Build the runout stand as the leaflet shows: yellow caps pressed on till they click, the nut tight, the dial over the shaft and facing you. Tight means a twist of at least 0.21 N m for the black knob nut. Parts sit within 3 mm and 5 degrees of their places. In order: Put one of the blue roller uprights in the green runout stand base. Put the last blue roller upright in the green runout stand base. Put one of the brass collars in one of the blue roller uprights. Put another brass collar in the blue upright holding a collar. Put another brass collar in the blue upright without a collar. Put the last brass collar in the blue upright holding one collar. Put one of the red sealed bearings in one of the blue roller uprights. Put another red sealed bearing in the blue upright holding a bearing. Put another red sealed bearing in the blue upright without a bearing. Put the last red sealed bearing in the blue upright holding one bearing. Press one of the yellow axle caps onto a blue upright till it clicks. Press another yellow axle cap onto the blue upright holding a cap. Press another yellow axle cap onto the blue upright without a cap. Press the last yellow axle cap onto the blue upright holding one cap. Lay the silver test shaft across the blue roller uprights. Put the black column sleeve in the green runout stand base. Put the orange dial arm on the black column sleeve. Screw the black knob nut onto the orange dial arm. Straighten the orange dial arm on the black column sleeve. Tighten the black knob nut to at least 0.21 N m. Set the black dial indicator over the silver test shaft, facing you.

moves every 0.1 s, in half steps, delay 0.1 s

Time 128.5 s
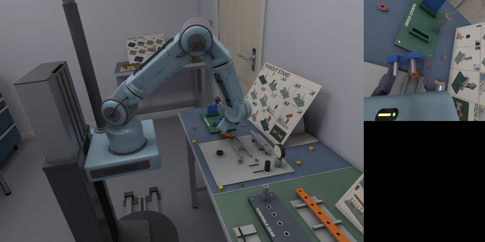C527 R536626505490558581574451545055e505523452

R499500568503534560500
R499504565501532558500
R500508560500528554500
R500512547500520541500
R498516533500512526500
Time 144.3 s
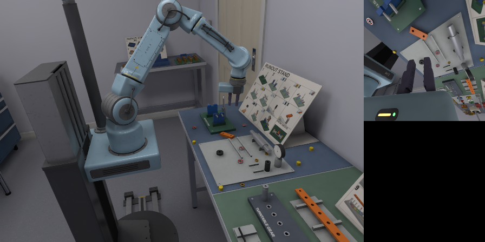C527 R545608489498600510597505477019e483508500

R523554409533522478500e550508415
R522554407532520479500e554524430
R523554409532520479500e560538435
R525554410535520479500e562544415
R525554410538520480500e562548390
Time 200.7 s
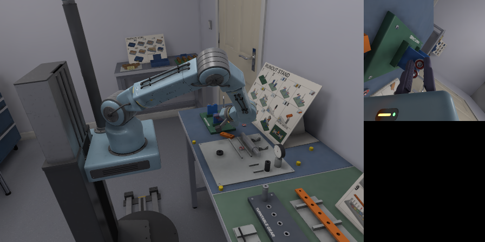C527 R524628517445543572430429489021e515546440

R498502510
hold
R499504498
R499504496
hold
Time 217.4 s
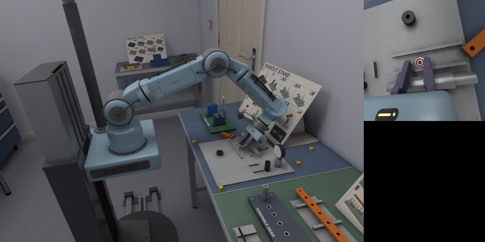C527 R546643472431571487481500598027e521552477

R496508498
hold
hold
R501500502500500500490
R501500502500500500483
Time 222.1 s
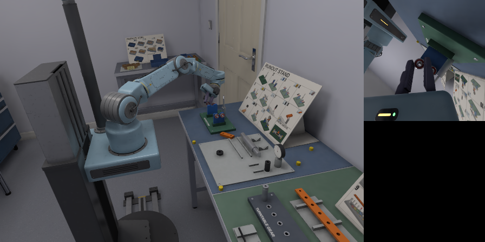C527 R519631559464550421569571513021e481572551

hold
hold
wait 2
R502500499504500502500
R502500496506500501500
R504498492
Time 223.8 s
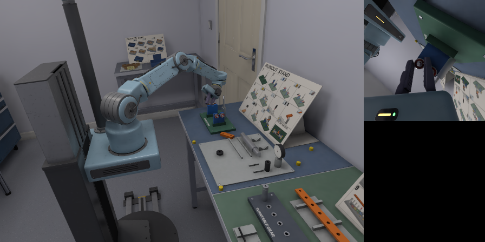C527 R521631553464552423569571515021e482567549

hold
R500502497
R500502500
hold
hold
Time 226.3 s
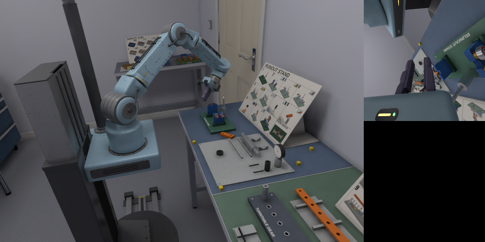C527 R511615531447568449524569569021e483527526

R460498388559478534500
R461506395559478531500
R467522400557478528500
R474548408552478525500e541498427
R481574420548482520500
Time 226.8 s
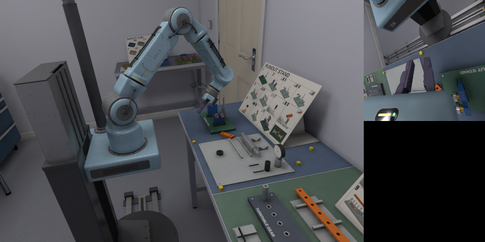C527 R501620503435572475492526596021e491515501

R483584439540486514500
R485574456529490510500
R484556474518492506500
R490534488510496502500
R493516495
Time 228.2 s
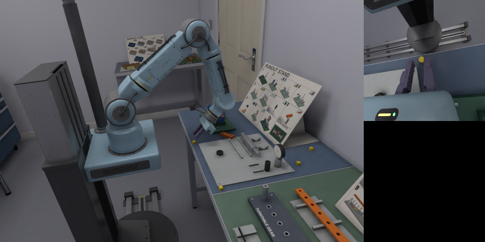C527 R496638492431571487482500598021e504526492

R494522499
R490530498
R490528498
R490520498
R492512499
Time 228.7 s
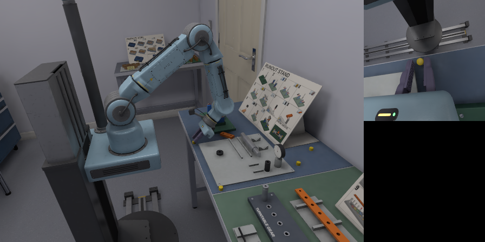C527 R495644492430571487482500598021e506530493

R496508501
hold
hold
R502500499500500500486
hold
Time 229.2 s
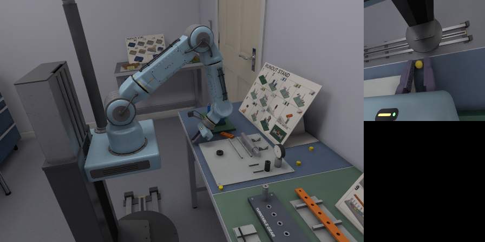C527 R494645492430571487482500598021e507531494

R500500500
hold
hold
hold
R502496499
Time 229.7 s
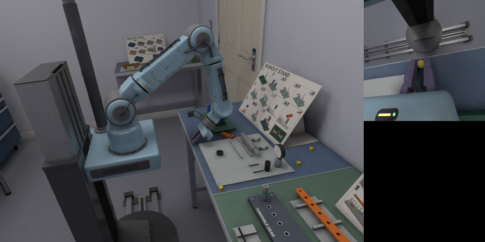C527 R494645492430571487482500598015e507531494

R503488500
R504476505496502498500
R503462510491504495500
R507444528477512485500
R511430545463518476500
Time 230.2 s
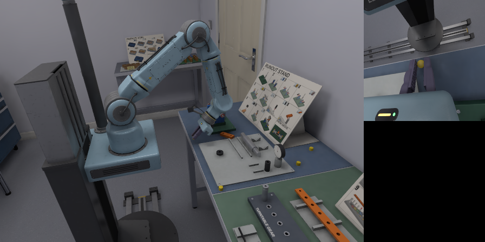C527 R495637494434573484487510599015e500523497

R512426562453524471500
R516428573448530465500
R522444580449532459500
R530460587449532457500
R539482592452532457500
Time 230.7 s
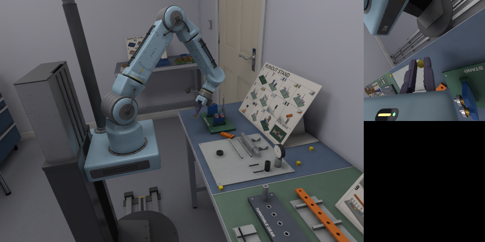C527 R500620514453580463523551583015e478514517

R543496594454532453500
R546504591457532450500
R548502593460532448500
R546500594461530446500
R545500595464530444500
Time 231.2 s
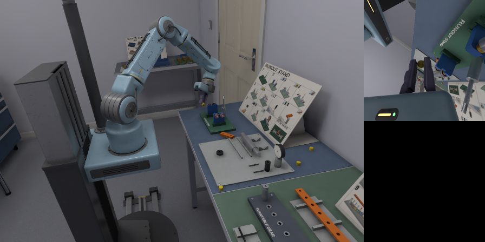C527 R513619539476578442569556546015e468529540

R545508595468528446500
R545518590472524450500
R546536579480518460500
R544548563487510472500
R535544531493506485500
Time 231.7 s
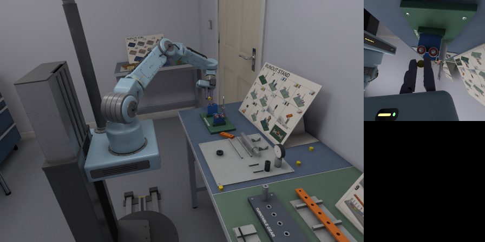C527 R524625562493569428594529520015e467557555

R524532507496502493500
R512518490
R504508486502500499500
hold
R500500497
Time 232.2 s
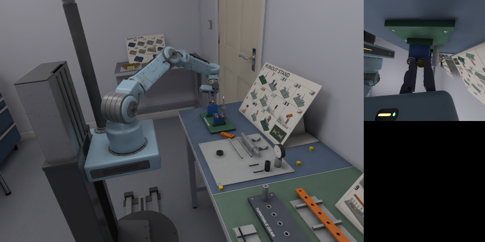C527 R528630561495569427595526518015e469561555

hold
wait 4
R499500498
R496502495504500502500
R494502492
R497500490503498500500
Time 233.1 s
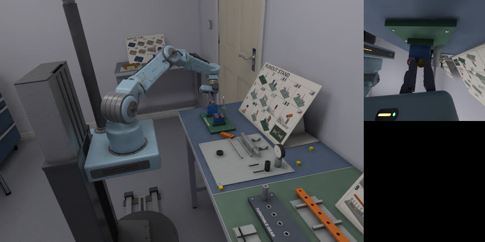C527 R527630560495570429595526518015e469559555

R500500490
R501500489500500500500
R501500489
R501500486
R502500483
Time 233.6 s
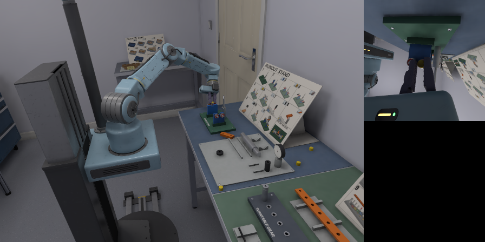C527 R527630558495571429595526520015e468557555

R502500480
R502500483
R502500480
R502500480
hold
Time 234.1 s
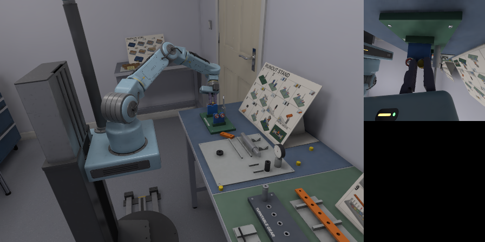C527 R527630557495571430595526520015e468556554

hold
R498500491
R496500501
R495500504
R497500505
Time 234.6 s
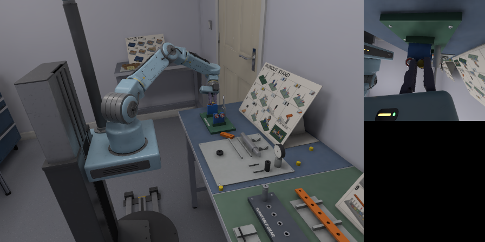C527 R527630557495571429595526519015e468557554

R497500505
hold
hold
hold
R501500502500500500515
R501502502500500500506
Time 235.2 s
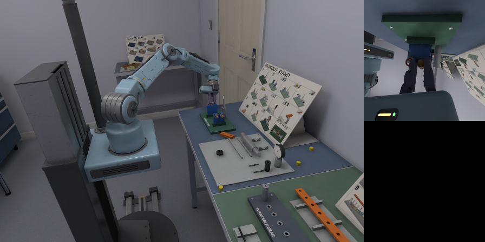C527 R527630558495570429595526519015e468558555

R503502500
R503502500
R504496502
R503488503
R505472496504502499500
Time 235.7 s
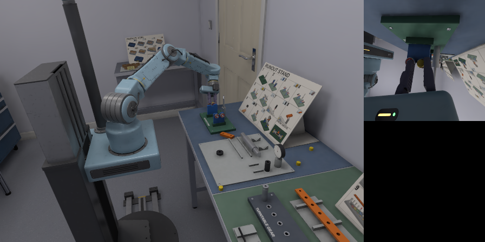C527 R528629559495570429595526519021e469558555

R505456488509504495500
R501436463517506489500
R493424441524508483500
R490416425532510479500
R492418421535514479500
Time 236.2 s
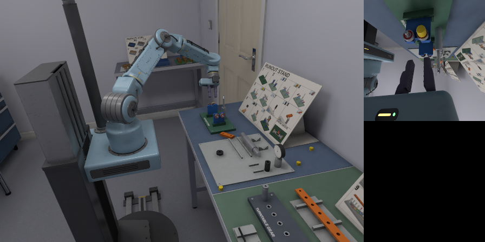C527 R527612547500582443598511517021e461533546

R494418417538516480500
R498424416539514481500
R521444413539514484500
R548466407539516484500
R568486406540518485500
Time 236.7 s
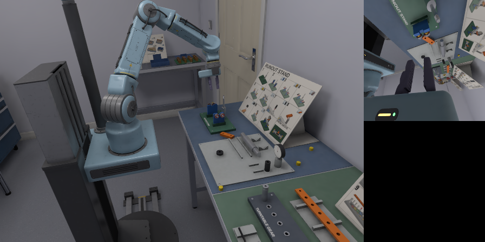C527 R531596523510596475599490502021e457506521

R573496409540518485500e550474423
R577500411538518487500e555486429
R573502419537514488500e560492428
R570502422536514491500
R569502420535514492500
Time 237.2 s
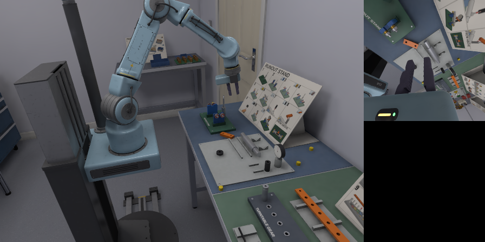C527 R551596500520598507597482481021e472501501

R569502423535512492500
R571500426538512492500
R577498424540514495500
R581496418543514496500
R581494416543514496500
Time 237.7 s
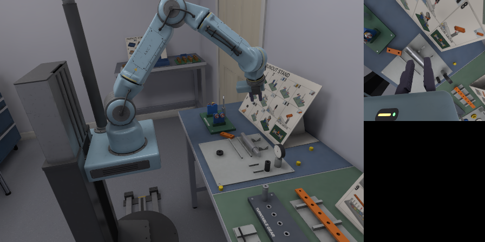C527 R571595479528589537592486463021e489507478

R581504416542512497500
R578524428536510499500
R582552448526506500500
R586574469517504499500
R584592483510502500500
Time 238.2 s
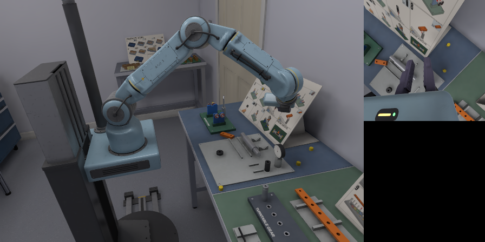C527 R593604461534575557588497452021e509527459

R578598485507500499500
R574600486507500499500
R571596489507502499500
R565586494
R556576498504500499500
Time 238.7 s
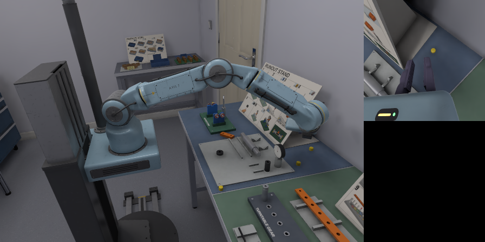C527 R612629457534572560587500451021e523561451

R538556502
R518536506
R506518508
R502510506
hold
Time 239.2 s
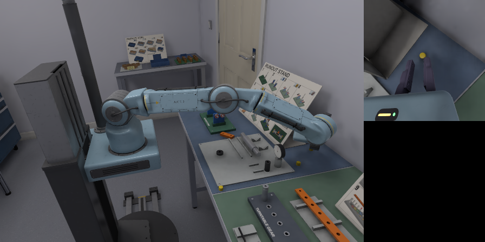C527 R617637457535571561587500451021e525577448

hold
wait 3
R501506502
R504514505
R506524508
R509530511
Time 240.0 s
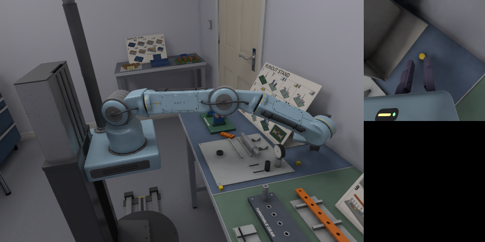C527 R618639458535571561587500451021e525580449

R508530509
R506522508
R505512503
R503510500
hold
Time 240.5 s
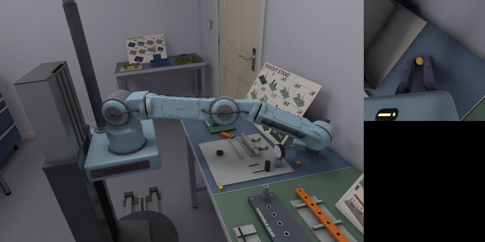C527 R620645460535571561587500451021e525590448

hold
R500500500501500502486
hold
R500500500500500500500
hold
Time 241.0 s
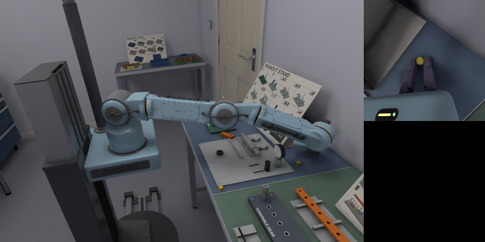C527 R620646460534571562587501451015e525591448

hold
hold
R502496499
R503488500
R500476500
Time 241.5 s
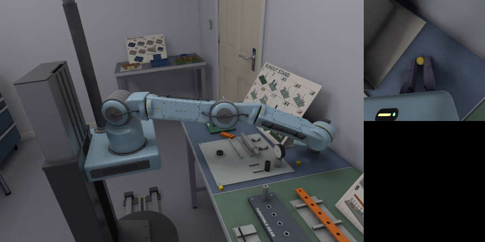C527 R620645460534571562587500451015e525591448

R497464500
R489456496
R478456492
R462460492
R451472494
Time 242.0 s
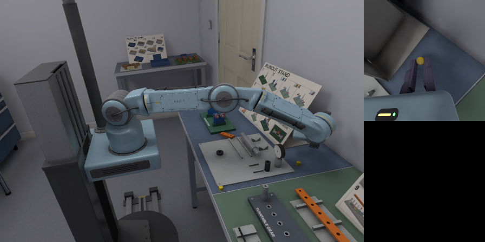C527 R615634459535571562587500451014e524570450

R447478495
R442478496498500501500e480418514
R434474505493498501500
R425470515486498499500
R419468540476496496500
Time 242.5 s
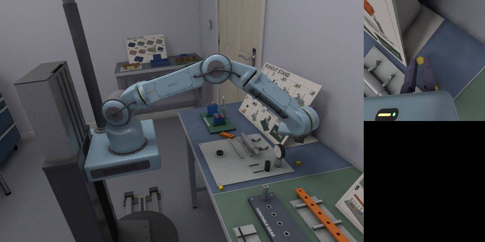C527 R598627460535573558587497451014e518544455

R416470571466496497500
R417472588458494496500
R420476589455492496500
R428480582456494497500
R437482580459494497500
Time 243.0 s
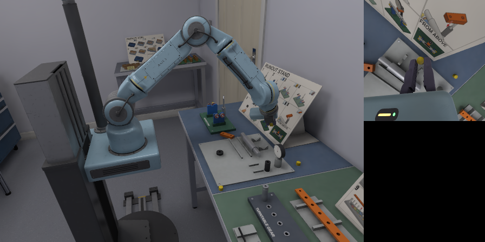C527 R577620480536588531589477461014e501519480

R444482580462494498500e438462598
R447480577463494499500e437470590
R448478579464494501500e434480593
R450480577464494501500e432492603
R450480577464496501500e428502608
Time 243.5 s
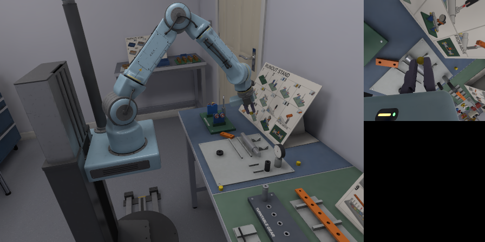C527 R562615501535593503591466477014e484512505

R448480576464496501500e424510606
R446480576464494501500e419516600
R441478577463494502500e417518591
R437474580460494502500e416522584
R433470589456494503500e410534586
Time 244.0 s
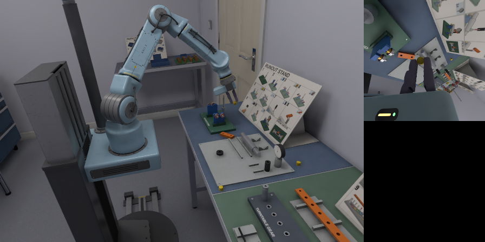C527 R546609521534590474593463494014e463515530

R431468595454494504500
R432466597453494505500
R433472599454494507500
R435484600457494507500
R443510591465496505500
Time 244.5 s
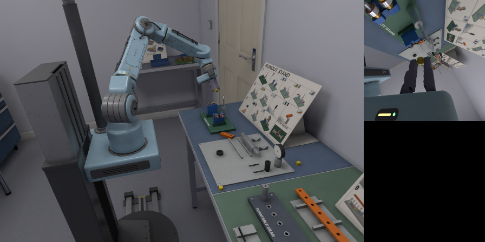C527 R527602546532575442595471514014e443528549

R456546575476498502500
R471580560487500500500
R482602548
R490598532
R500574513500498500500
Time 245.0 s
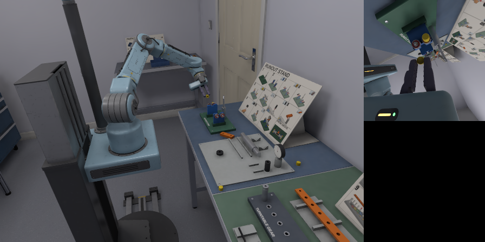C527 R519622561531568434595474518014e441548560

R506544498
R505518491
R504504492
R503500495
hold
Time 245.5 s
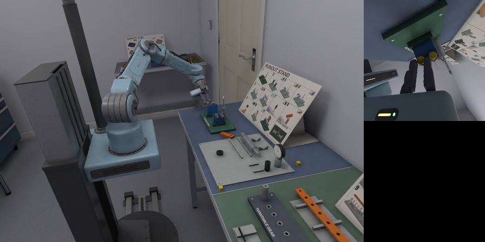C527 R521628560531568434595474518014e442552561

hold
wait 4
R500500500501500502500
R497498497506500501500
R498496494507500502500
R498498491
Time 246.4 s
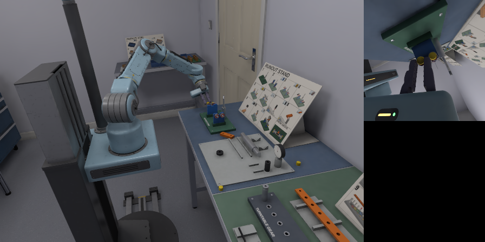C527 R520628559531570436595474518014e442549560

R501502489
R501502489
R502500490
R502498490
R502498490
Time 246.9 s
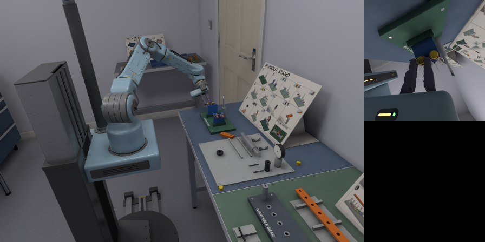C527 R521628557531571437595475517014e442548560

R501498489
R503500485
R503500482
R502500480
hold
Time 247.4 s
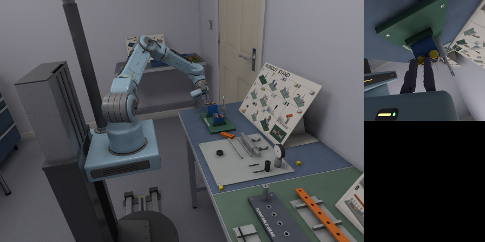C527 R521627555531572438595474518014e442547559

hold
R499500493
R498502501
R498502507
R496502508
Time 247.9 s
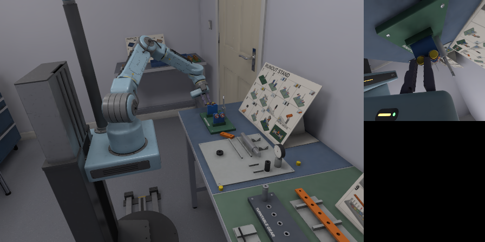C527 R521627556531571437595474517014e442548560

R498502507
hold
hold
hold
hold
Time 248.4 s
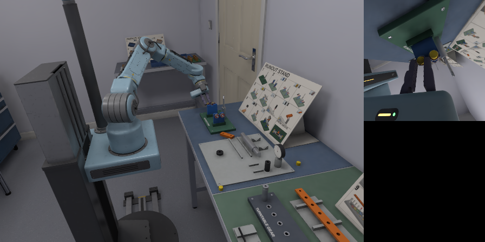C527 R520628557531571436595474518014e442549560

hold
R500498500502502499514
R500498500502502499507
R501498502
R503498500
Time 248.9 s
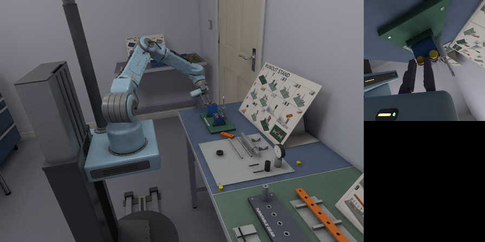C527 R520628557531571437595474517021e442549560

R501494502
R497488500
R495478488498496507500
R494470471496490514500
R490468441493480529500
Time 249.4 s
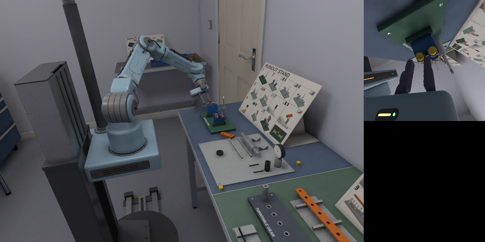C527 R520624555530571436595477519021e442544558

R485470412489472543500
R491472391488466551500
R496474382489462556500
R501478375491460559500
R500482373493458560500
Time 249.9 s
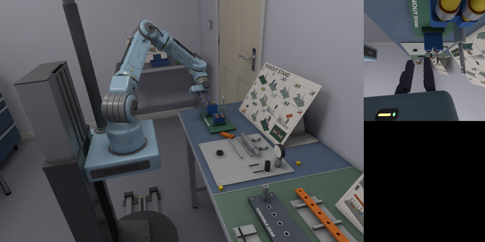C527 R518616529517576437586520547021e452522542

R497488373494458559500
R497492376496458558500
R499498372498456558500
R502502369501458558500
R501502372503458560500
